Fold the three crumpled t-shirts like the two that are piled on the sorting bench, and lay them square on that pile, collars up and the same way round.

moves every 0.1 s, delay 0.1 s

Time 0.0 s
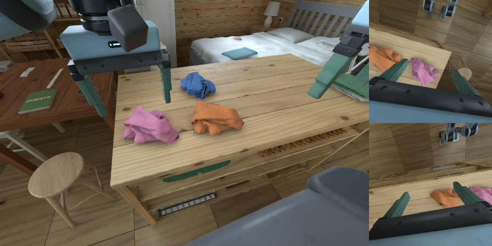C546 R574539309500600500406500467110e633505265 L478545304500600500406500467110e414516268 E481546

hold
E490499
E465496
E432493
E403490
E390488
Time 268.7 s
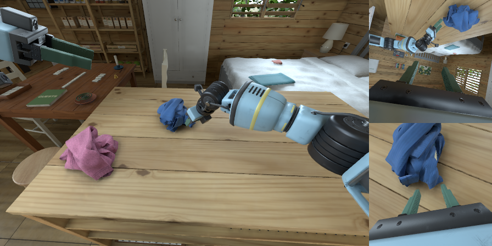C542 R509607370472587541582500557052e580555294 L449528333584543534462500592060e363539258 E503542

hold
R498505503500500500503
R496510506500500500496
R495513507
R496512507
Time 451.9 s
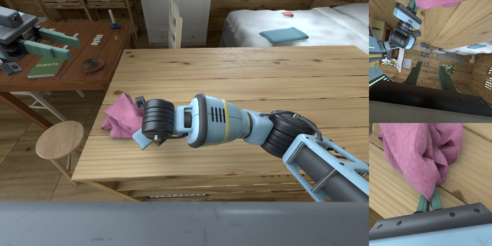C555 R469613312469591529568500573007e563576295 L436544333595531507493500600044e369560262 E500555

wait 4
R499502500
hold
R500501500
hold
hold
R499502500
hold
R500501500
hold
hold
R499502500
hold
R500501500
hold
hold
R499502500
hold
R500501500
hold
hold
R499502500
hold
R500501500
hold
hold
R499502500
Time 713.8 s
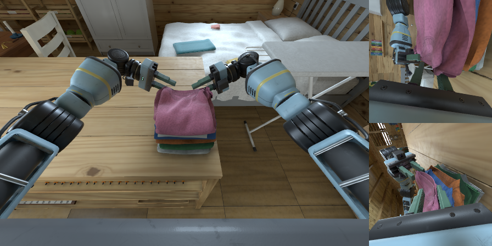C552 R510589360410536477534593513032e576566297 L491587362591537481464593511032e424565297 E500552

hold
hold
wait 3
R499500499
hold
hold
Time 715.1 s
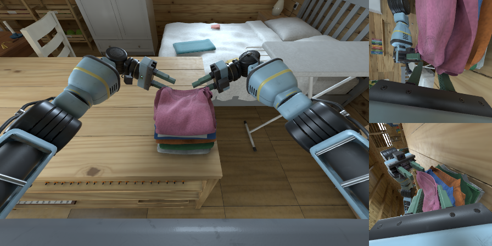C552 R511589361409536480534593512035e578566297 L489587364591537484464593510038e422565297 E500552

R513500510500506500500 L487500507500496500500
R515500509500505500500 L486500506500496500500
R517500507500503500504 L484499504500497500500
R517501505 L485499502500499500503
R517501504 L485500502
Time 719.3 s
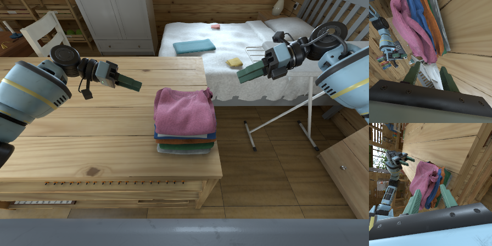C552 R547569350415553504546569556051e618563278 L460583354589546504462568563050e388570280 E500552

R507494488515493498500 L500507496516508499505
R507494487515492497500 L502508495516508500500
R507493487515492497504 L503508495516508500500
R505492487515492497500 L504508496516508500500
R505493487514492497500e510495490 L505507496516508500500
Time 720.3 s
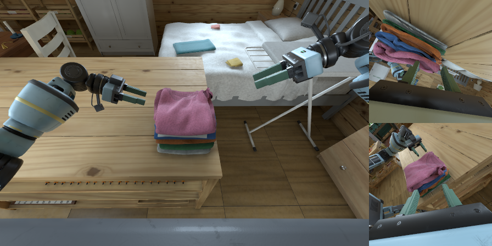C552 R553562336420558511528521594059e629561267 L465591350590543504487517598055e389579276 E500552

R503494488510494498500 L505504497511506500500
R502495492508496499500 L504504498509505500500
R500496494506497499504 L504503498506503500500e499500499
L502502499
R500499499
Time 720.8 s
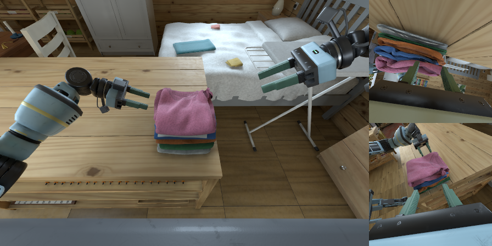C552 R553560332420559514522507597063e631561264 L467593349591542503495503600055e390580275 E500552

R500500500500500500497 L499500500500500500500
L500500500
R500500500 L500500500
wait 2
L502500500
L504500500
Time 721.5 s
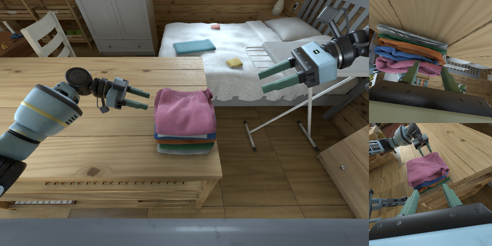C552 R553560332420559514522507597060e631561263 L467593349591542503495503600055e390581275 E500552

L506499500
L508498500
L509499500
L508501500
L508501500
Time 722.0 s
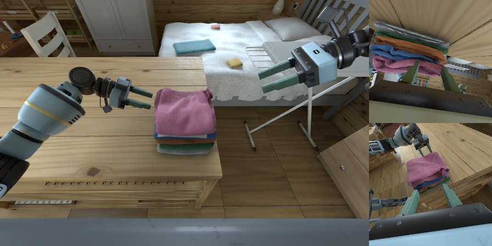C552 R553560332420559514522507597060e631561263 L470593349591542503495503600055e392581276 E500552

L508500500
L508499500
L508499500
L508500500
L508500500
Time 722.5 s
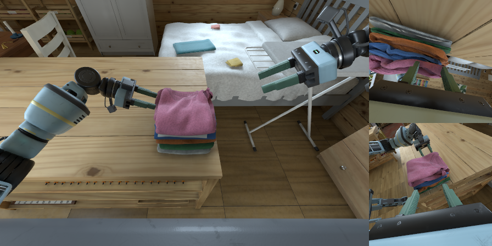C552 R553560332420559514522507597060e631561263 L475593349591542503495503600055e394582277 E500552

L506501500
L504501500
L502501500
hold
hold
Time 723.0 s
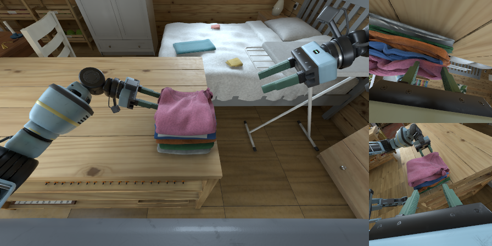C552 R553560332420559514522507597060e631561263 L477593349591542503495503600055e395582278 E500552

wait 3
L496499499
L491499499
L487498500
L484496500500500500505
L480492498
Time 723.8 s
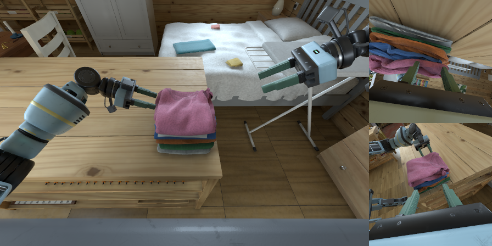C552 R553560332420559514522507597060e631561263 L472592348591542504495503600059e392581276 E500552

L477489495
L477485492e482491491
L480482490
L482478489
L484476488500500500500
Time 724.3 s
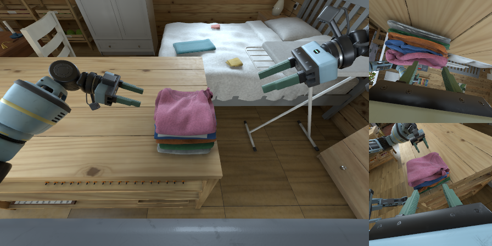C552 R553560332420559514522507597060e631560263 L461583344591542504495503600060e384577272 E500552

L485476489499498503500
L486478489498496505500
L487478487498494506500
L487478486498494507500
L487477487497495506500
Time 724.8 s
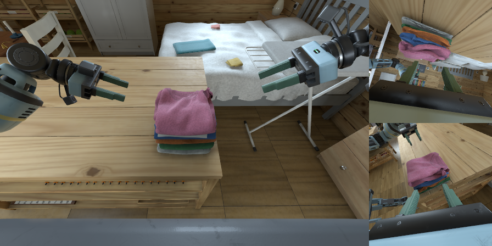C552 R553560332420559514522507597060e631561264 L453571337586550510486505599060e375569266 E500552

L489478489497495505500e487481493
L491481490498495505500
L493485491499497505500
L496489492499498503500
L498492494499498502500
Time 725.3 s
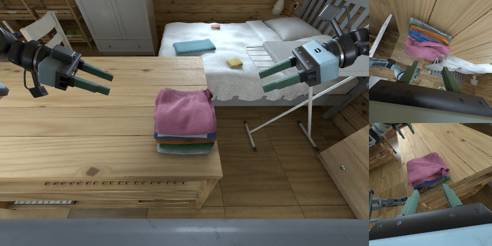C552 R553559331420559514522507597060e631560264 L449561332580558514478507597060e370561263 E500552

L499496497
hold
hold
L500500500
hold
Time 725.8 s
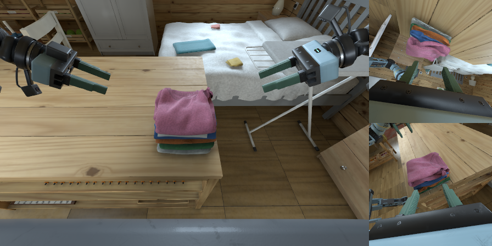C552 R553559331420559514522507597060e631560263 L448560331580559515477507597060e369560263 E500552

hold
hold
hold
hold
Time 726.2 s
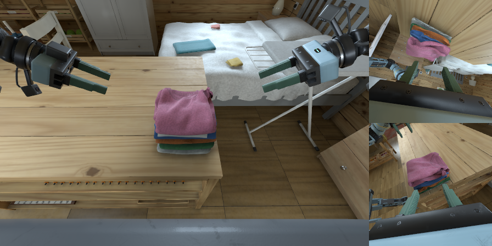C552 R553559331420559514522507597060e631560263 L448560331580559514477507597060e369560263 E500552

hold
hold
hold
hold
hold
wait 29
done
